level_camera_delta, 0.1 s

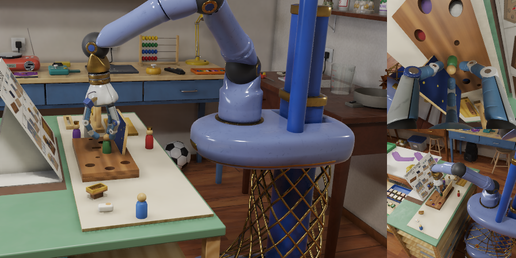R -235 428 1334, 9 100 3, -74 5 67, 36, tips 0 -26 147, 22 13 147, -22 13 146. Base. Camera 521, 1 29 96, 100 -4 0

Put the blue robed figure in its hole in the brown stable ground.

R500481500500500500501t500500500i500500500m499500500
